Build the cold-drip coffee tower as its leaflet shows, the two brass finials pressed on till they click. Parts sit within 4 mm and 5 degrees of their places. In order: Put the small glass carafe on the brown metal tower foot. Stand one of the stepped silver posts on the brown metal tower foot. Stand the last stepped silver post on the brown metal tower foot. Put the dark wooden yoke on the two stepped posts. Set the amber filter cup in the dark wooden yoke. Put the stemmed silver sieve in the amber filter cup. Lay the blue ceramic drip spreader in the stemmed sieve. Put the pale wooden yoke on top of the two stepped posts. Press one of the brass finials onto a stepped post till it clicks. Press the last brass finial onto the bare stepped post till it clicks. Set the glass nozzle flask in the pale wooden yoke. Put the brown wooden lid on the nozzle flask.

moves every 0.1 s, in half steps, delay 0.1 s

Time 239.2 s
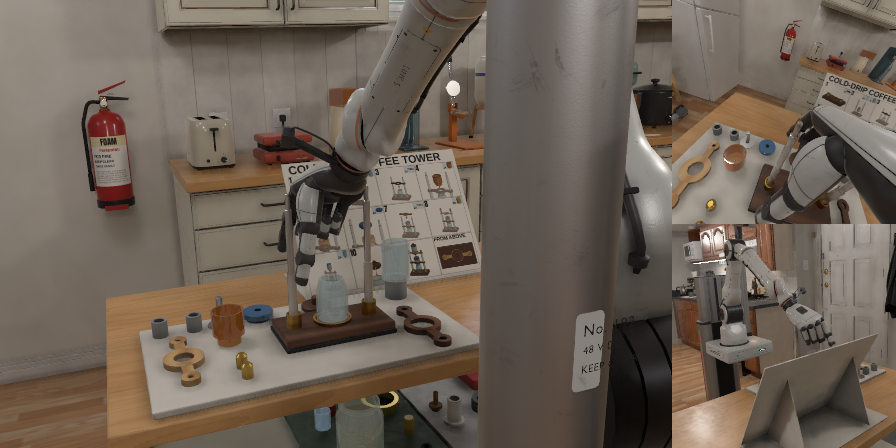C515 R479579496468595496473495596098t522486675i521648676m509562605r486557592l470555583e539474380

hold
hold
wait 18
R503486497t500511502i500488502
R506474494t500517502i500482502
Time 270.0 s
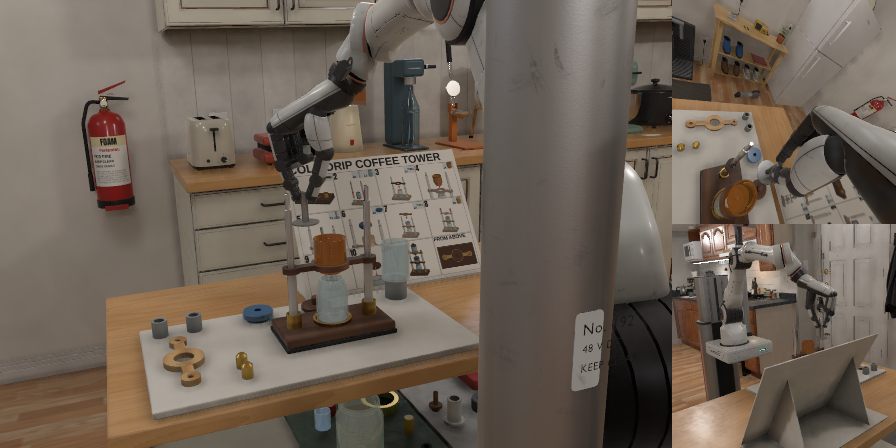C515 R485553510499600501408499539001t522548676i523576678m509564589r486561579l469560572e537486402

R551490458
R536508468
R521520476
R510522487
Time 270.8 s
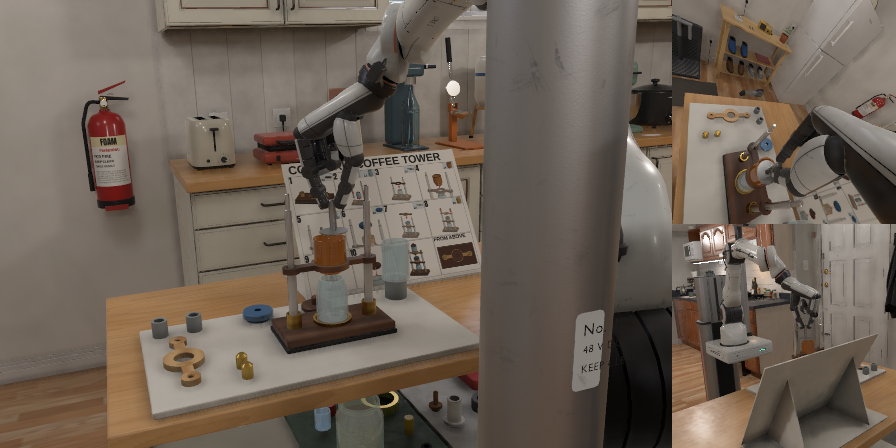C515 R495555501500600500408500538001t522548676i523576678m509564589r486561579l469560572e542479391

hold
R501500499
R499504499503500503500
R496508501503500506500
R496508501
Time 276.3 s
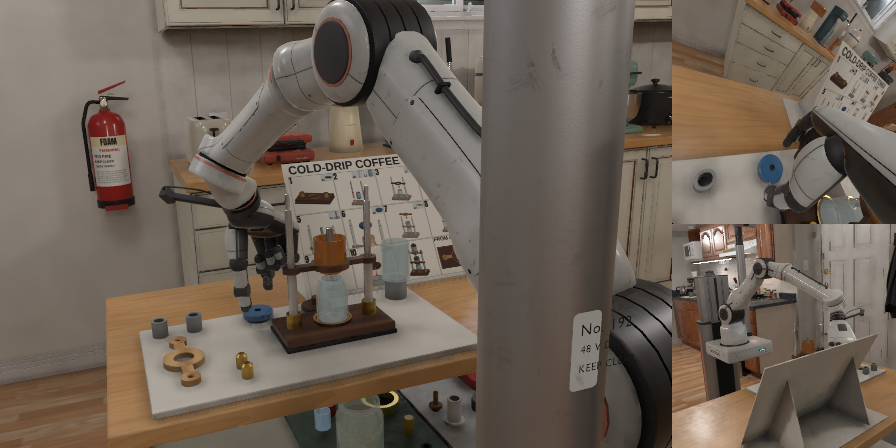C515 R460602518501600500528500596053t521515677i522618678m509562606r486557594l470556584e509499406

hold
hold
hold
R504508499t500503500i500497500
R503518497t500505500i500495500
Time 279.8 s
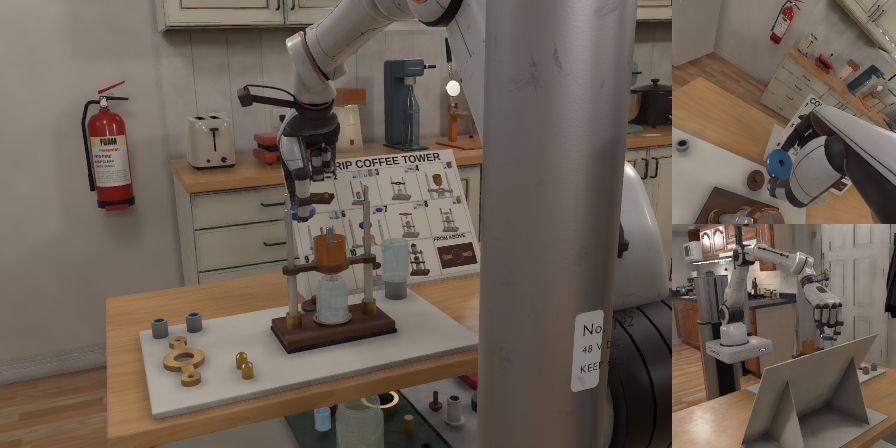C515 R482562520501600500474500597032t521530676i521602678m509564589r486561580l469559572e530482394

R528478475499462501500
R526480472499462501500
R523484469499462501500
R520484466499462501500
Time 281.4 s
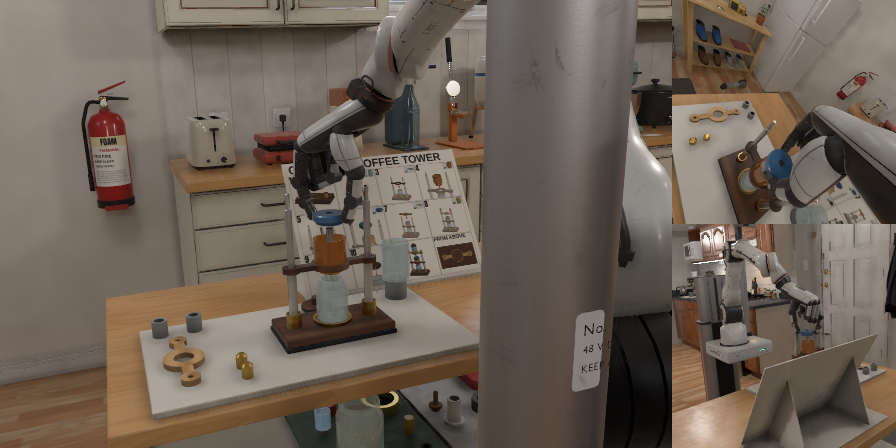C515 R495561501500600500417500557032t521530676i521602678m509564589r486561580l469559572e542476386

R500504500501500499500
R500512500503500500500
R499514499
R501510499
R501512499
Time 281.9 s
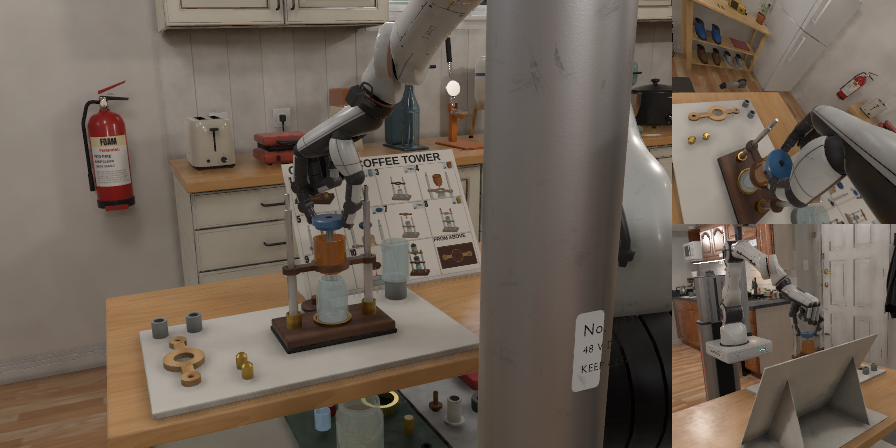C515 R495563501500600501417499556032t521530676i521602678m509564589r486561580l469559572e541476386

R501520499
R500520500
R501514499
R501510499
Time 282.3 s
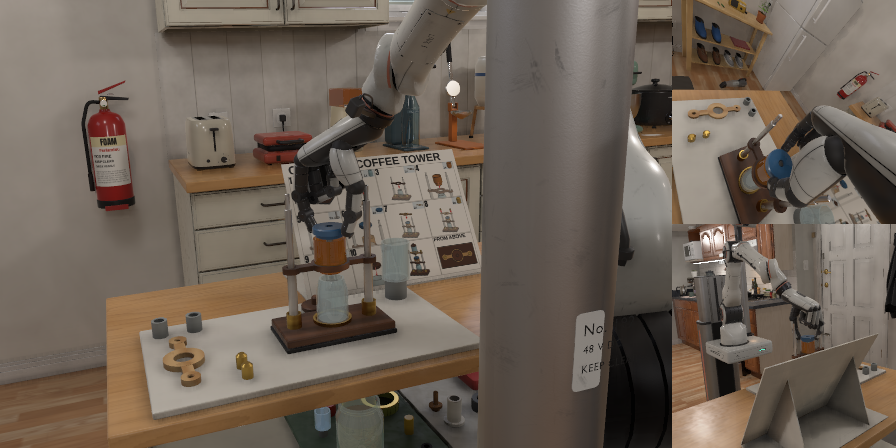C515 R494567502500600501418499557032t521530676i521602678m509564589r486561580l469559572e541477387

R501508499
R501504499
hold
hold
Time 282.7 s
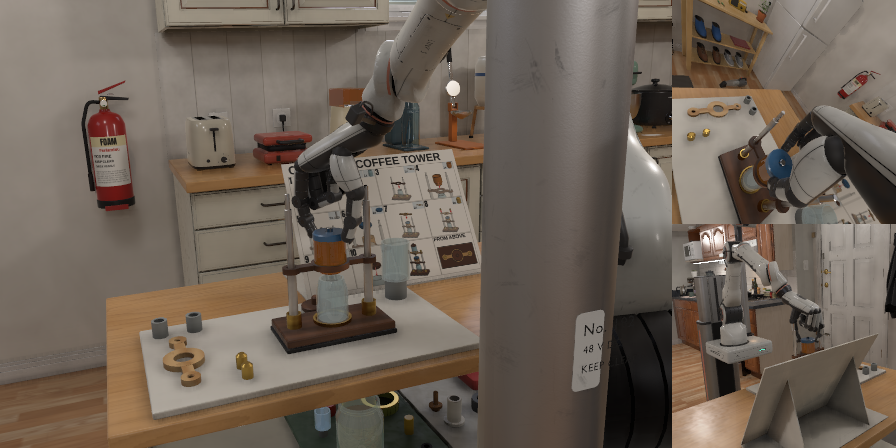C515 R495569502500600501417499557032t521530676i521602678m509564589r486561580l469559572e541477388

Rt499510499i501490499
Rt499499502i500503502m500499503
Rt499478503i499525503m500499507r500499502l501499502
Rt500464501i500536500m500497511r500497509l501498505
Rt501461497i501538496m500499512r500497511l501498509
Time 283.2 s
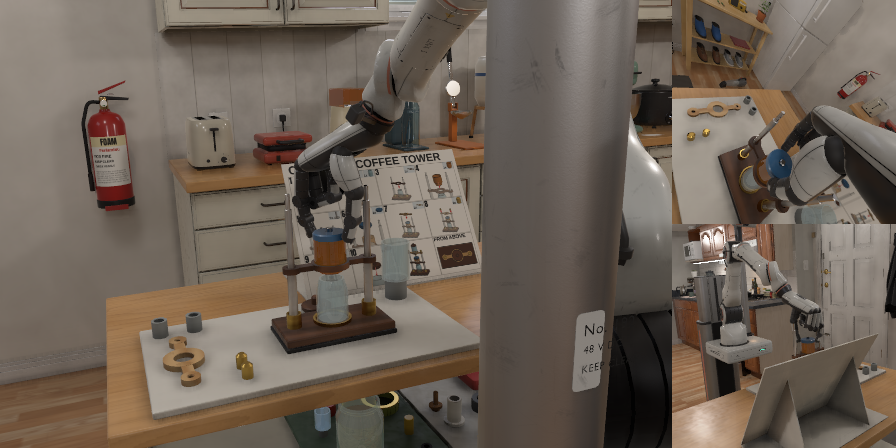C515 R495569502500600501418499557041t520524679i521610681m509563592r486561580l469559573e541477388

Ri501523495r500498509l501498509
Rt501489497m500500505r500499506
Rr500500503l500499503
Rr500500502
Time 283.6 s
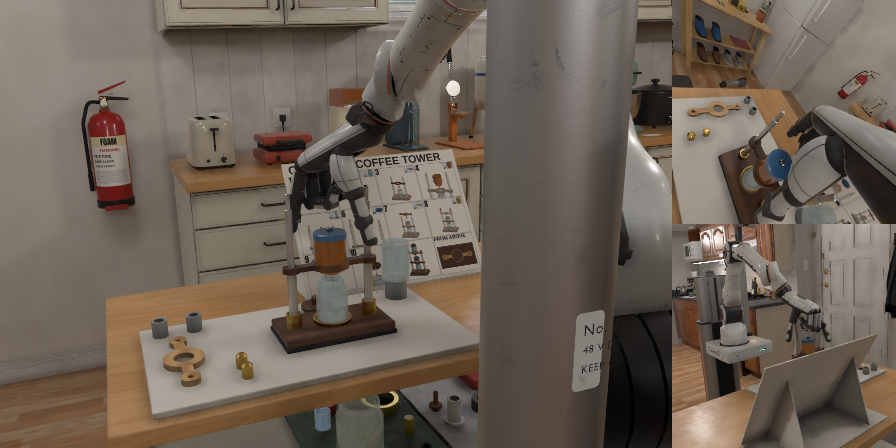C515 R495569502500600501418499557098t521486676i522648676m509562604r486557592l470556583e541477388

R501492499t500509501i500495501l500500501
R503482497t500515501i500489502
R499468496t500515501i500488502
R490452496t500512500i500487500
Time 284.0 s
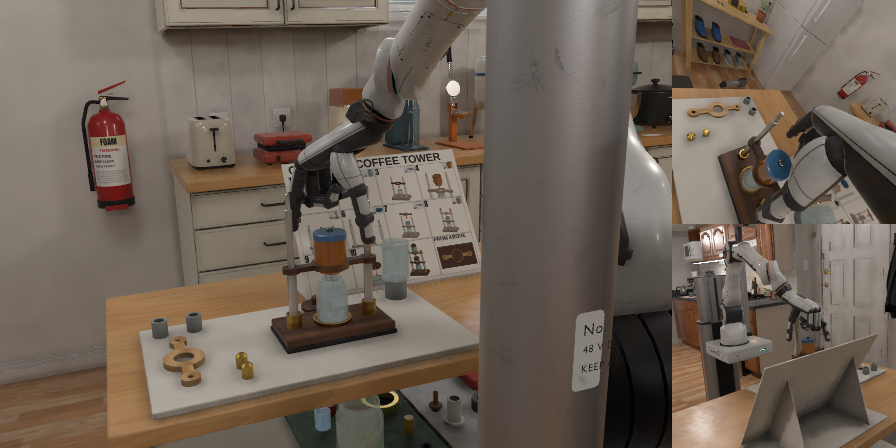C515 R495568502500600501418499557087t522494677i522642678m509561605r486557594l470556584e541477387

R473448490500498500500t500513500i500488500
R453452481t500513500i500489500
R435466474500496500500t500513500i500489500
R420482467500496500500t500510498i500488500
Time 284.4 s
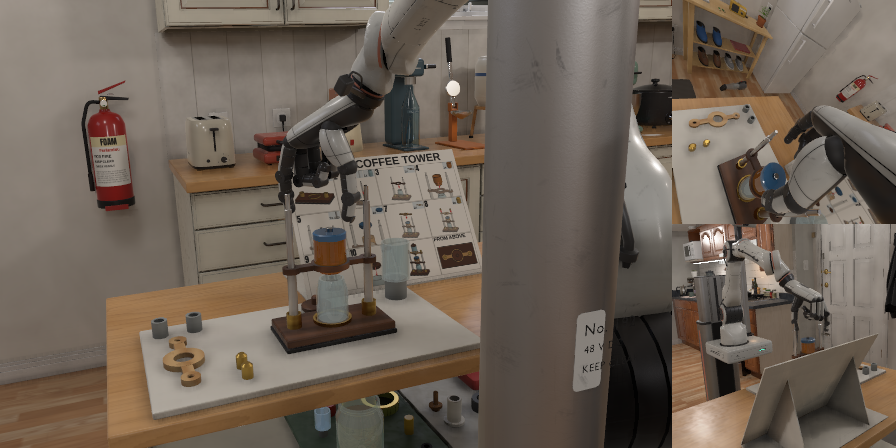C515 R489558500499600501417499556062t522510677i522626678m509561605r486557594l470556584e540476385

R408502461500494500500t500509495i500489497
R404516457500494500500t500509488i500488488
R405526456500494500500t501504499i500497500r500500499
R411532459499492501500t500495506i500501499r499500500
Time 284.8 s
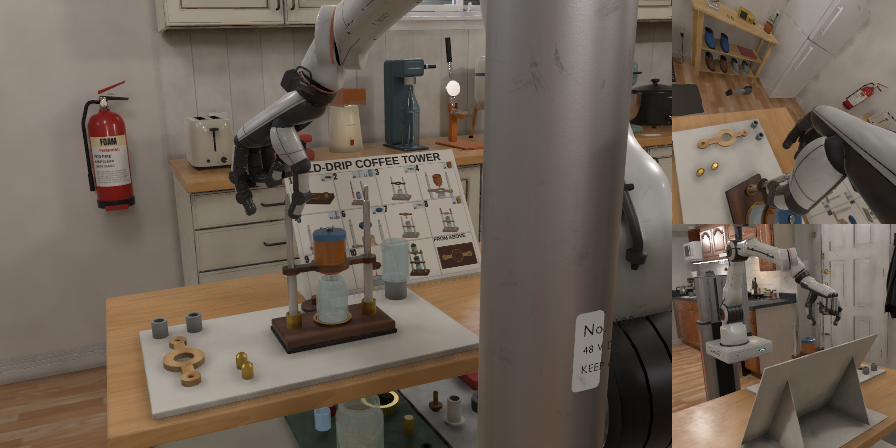C515 R469558492500600501415500553040t522524671i522609674m509561605r486557594l470556584e535475383

R417538459500492503500t500496504i500498495r499500500
R420546461500494503500t499500496r500500501
R424556463500494503500t499505491r501500500
R432568469501494501500t500505495i500500501
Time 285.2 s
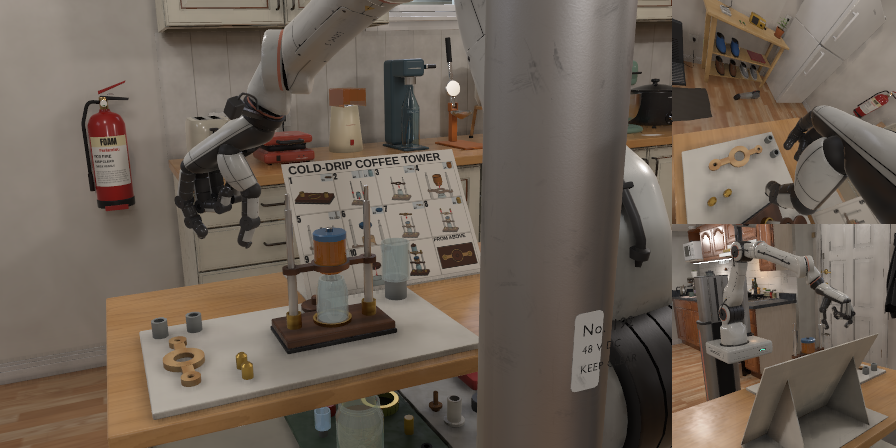C515 R450566483501600500412500548040t522522673i522606667m509561605r485557594l470556585e529477383

R444580474501494501500t500506498i500496499m500500498r500500498l501500498
R453590479500494503500t500500499i500499500m500501500r499500500l501500500
R469596483500494503500t500502499i500497498m500500499r500500499l500500499
R486594489t500497498i500503500m500500501r500500501l500500501
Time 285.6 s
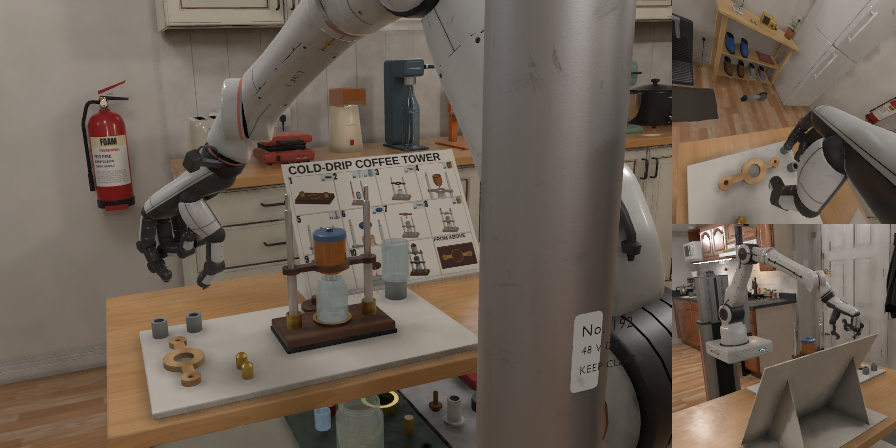C515 R436583477501600500410501544033t522529667i522604666m509562604r486557593l470556584e522481388

R499578496t500499498
R501562499
R503544500t500499499
R503526500
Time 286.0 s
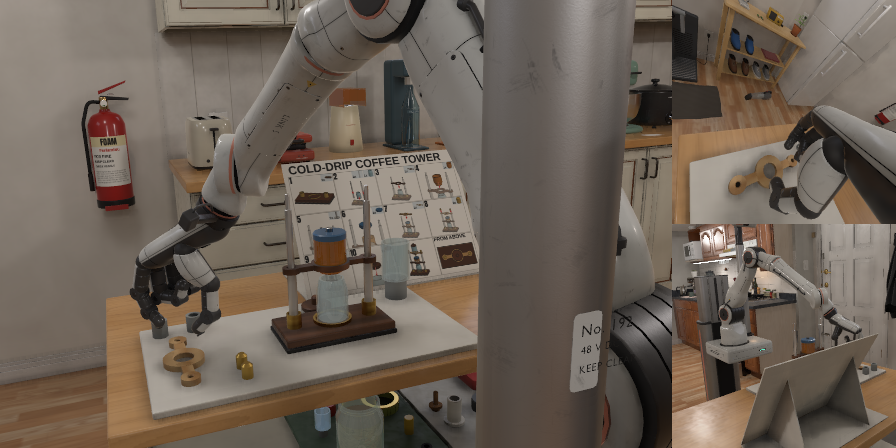C515 R434601476501600500409501542036t522527665i522606666m509562605r486557594l470556584e517485393

R504510499
hold
R503498500
R503498500
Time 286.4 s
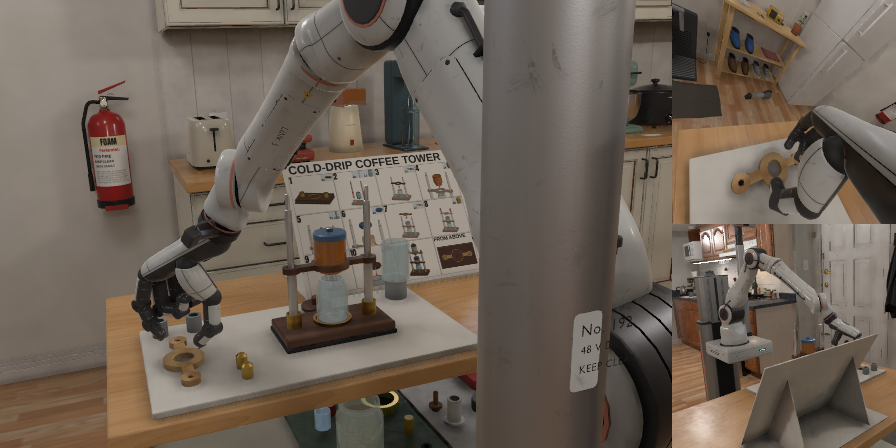C515 R434605476500600500409500542037t522526665i522606666m509562605r486557594l470556584e517486394

hold
hold
R503508500
R506520500
R506528500
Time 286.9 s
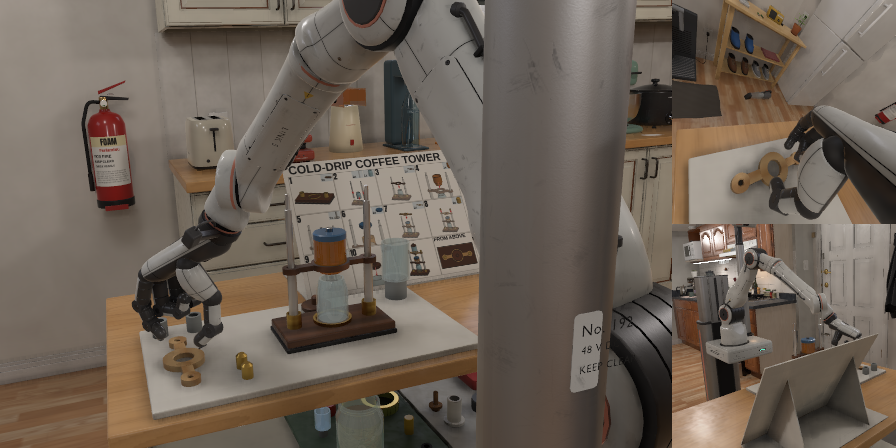C515 R434606476500600500409500542037t522526665i522606666m509562605r486557594l470556584e517487394

R506530500
R504522499
R503512500501498501500
hold
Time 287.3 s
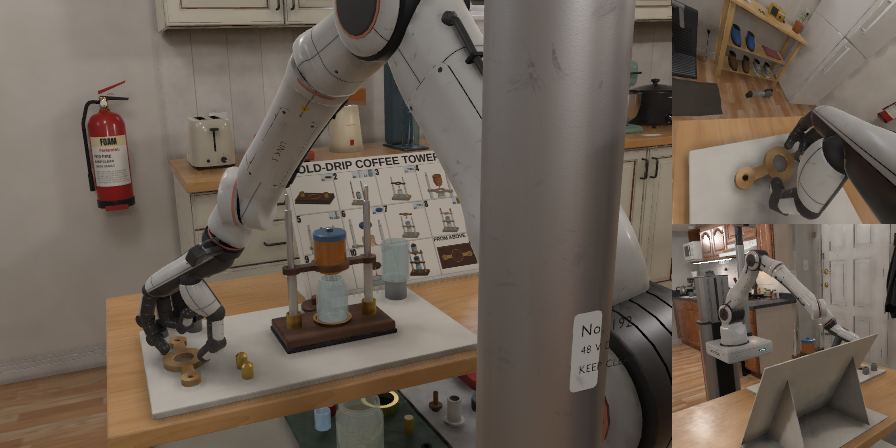C515 R435612476500600500409500542037t522526665i522606666m509562605r486557594l470556584e515489397

hold
hold
R503502497t500506499i500495499m500500499r500500499l500500499
R503504497m500500497r500500497l500500498
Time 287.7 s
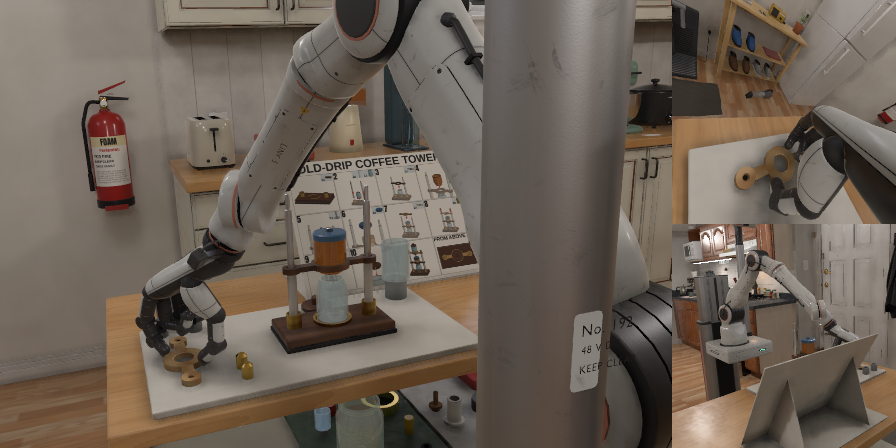C515 R435613476500600501409500542037t522526665i522607666m509562605r486557594l470556584e515489397

R503504500l500500497
Ri501495499m500500497r500501497
hold
R503502497
hold
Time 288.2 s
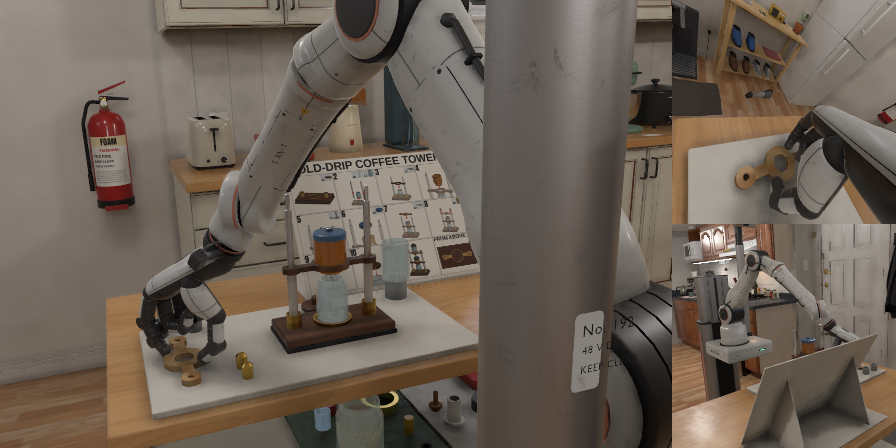C515 R435613476500600501409499542035t522527664i522606666m509562601r486558590l469556581e515489397

R503500497
hold
R503498500
R503496500
R504494499
R504492499
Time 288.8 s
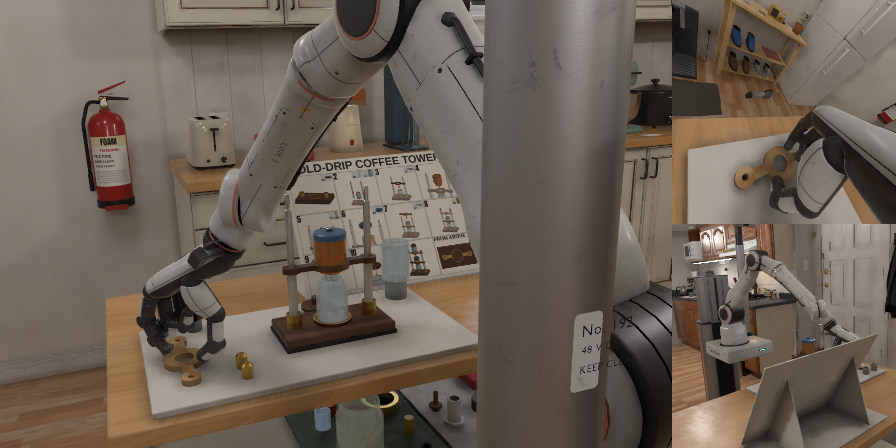C515 R435612477500600501409500542032t522529664i522603665m509562601r486558590l469556581e515489397

R501488499t500503499i500498499m500500499r500500499l501501499
R500482500t500503499i500497499m500500498r500500498
R501480499t500504499l501501498
R501482499t501505498i501495498m500500498r500500498
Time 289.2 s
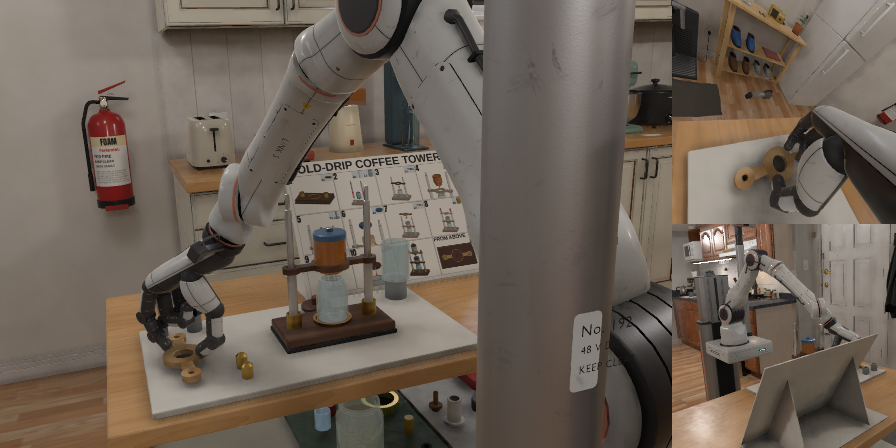C515 R435610477500600501409500542030t521531663i522602665m509562600r486558589l470557580e516488396

R500486497t501506498
Ri501494498m500501498r500501498l500500499
Rt501507498i501493498l500500499
Rt501508497i501492497m500500498r499501498l500500498
Rt501509497i501491497m500500498
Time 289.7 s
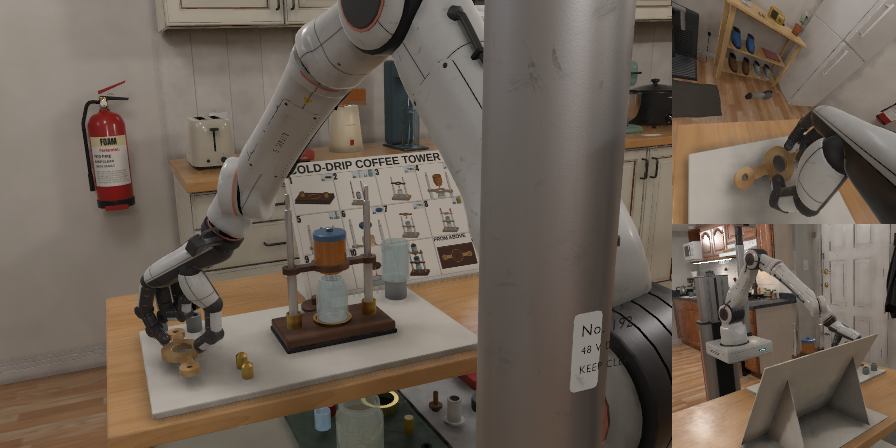C515 R434608476500600501409500542031t522531663i522603664m509563597r486559586l470557578e516487395

R503496500t501510497m500500498r500501498l500501498
R501488501t501511497i502490497m500500498r500501498
R500476500t501512496i502489496m500500498r500501498l501501498
R501458501500502500500
R506442506500506500500t501513496i502487496m500501498r500500498
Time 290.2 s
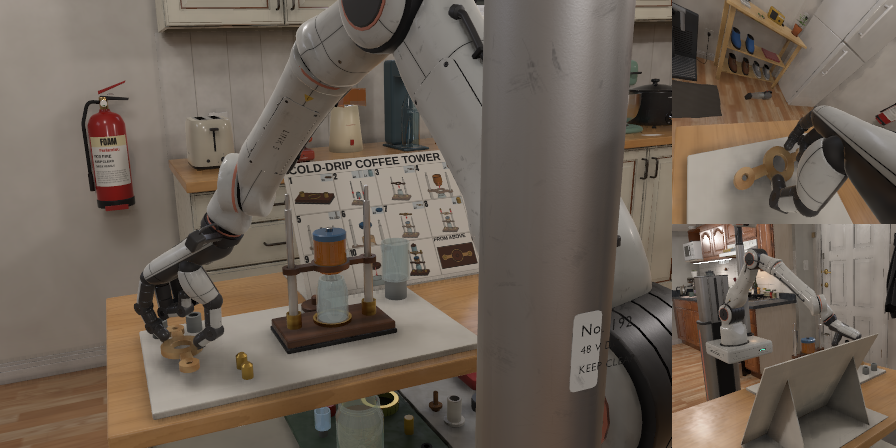C515 R434606477500600501409500542031t522530662i522603664m509562594r486560584l469558576e517487395

R511424514500514500500t501514496m500501498r500501498l500501498
R518412518500522500500t501515495i502486495m500501497r500501498
R524412524500530500500r499501498
R528420526499534499500
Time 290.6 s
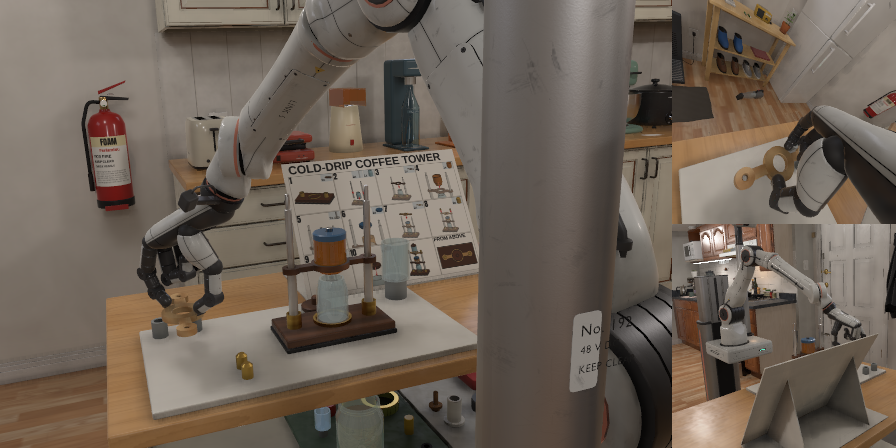C515 R436591479499600501414499551031t522530662i522603664m509564591r486560581l469559574e521482389

R531430528499538499500
R530438530501538499500
R531444528501538499500
R531444528500538497500
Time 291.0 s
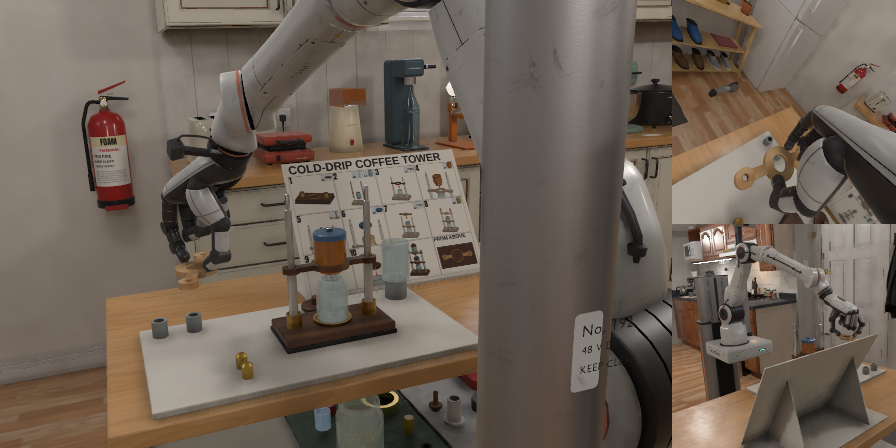C515 R442576486499600500431499572032t521530662i522603664m509564590r485561581l469559573e525478384

R532446530500538497500
R534448531503538497500
R535448530503538497500
R537450528500538497500t502514496i502486496m500500499r500501498l500500499
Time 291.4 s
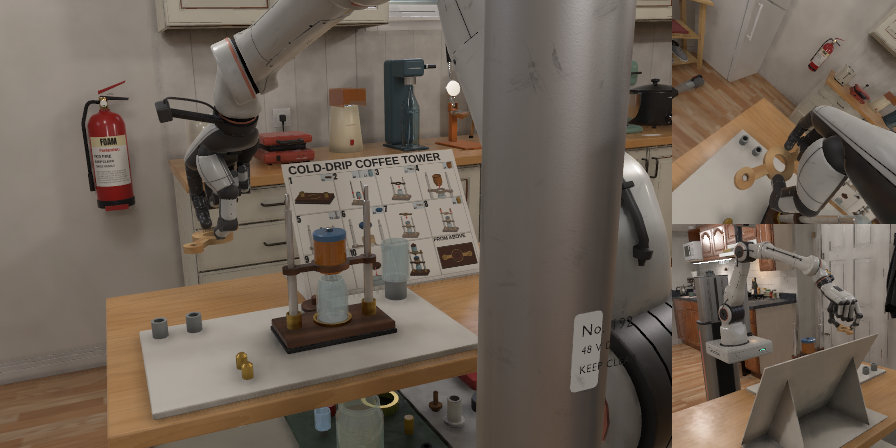C515 R449564492499600500454500589032t521531662i522603664m509564590r485561581l469559573e526477381

R544452527500538497500
R549454524500538497500
R554454520500538497500
R556456517501538496500
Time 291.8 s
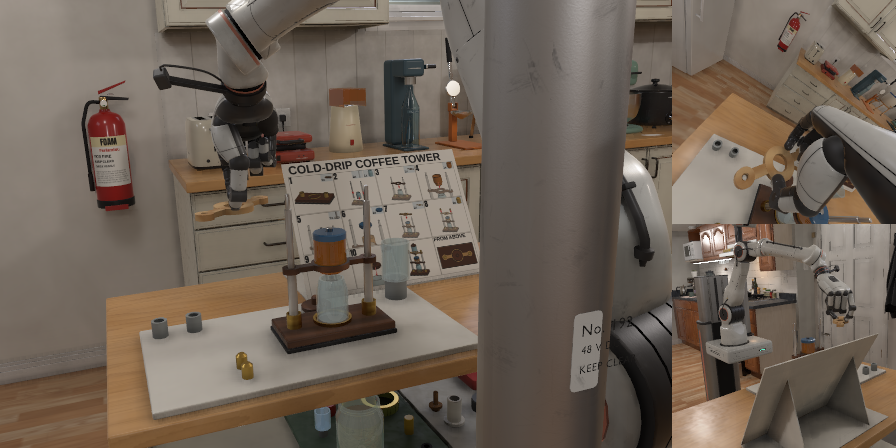C515 R458554498499600500482500598032t522530662i522603664m509564589r485561579l468559572e527477381

R557460512501538496500
R557462506500538497500
R558462502500538497500
R564462502500538497500
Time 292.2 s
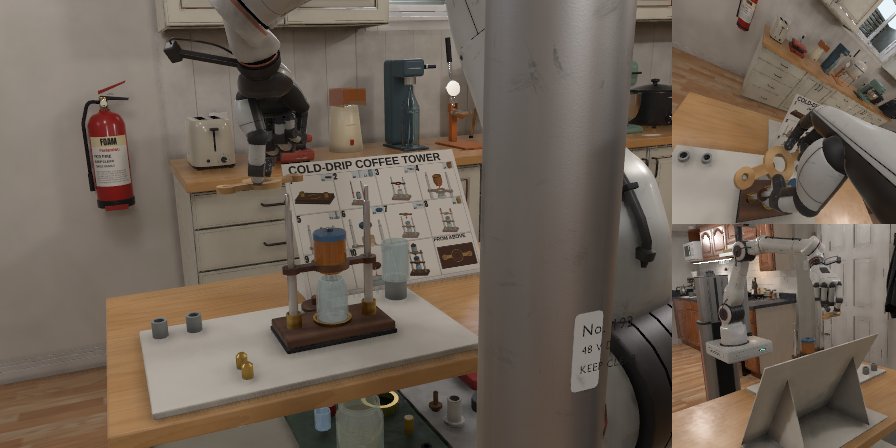C515 R470545501500600500511500599032t522530662i522603664m509564589r485561579l468559572e528476381

R574466500499536499500
R579474500497532497500
R575490499497524497500
R562508497500516497500
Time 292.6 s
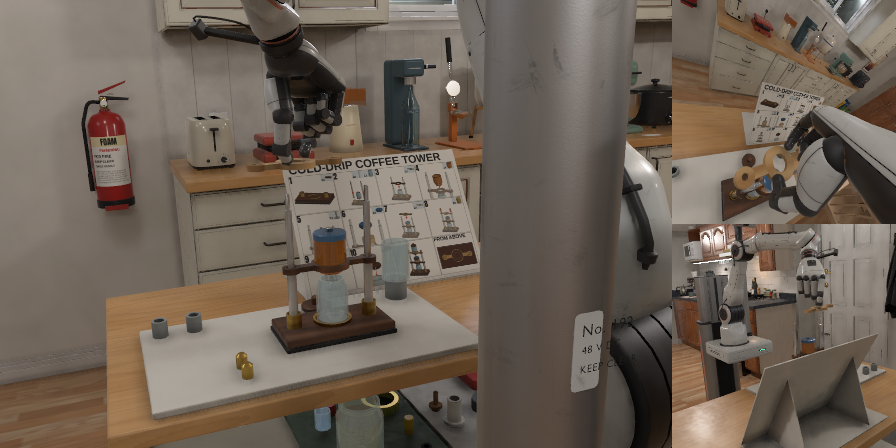C515 R485538502500600501537500593032t522530662i522603664m509564589r485561579l468559572e530475380

R544526496500508497500
R527538496499504499500
R513534496499502499500
R504522496
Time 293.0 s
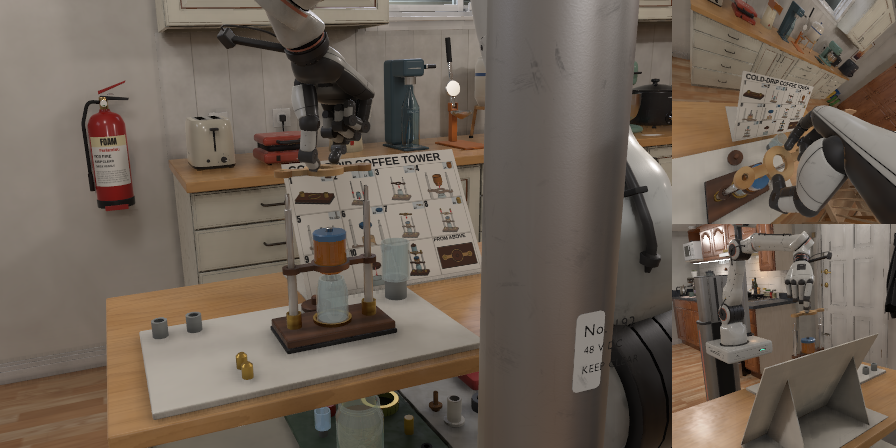C515 R495543502500600500544500590032t522530662i522603664m509564589r485561579l468559572e533474378

R501510496
hold
hold
R503506497501500499500
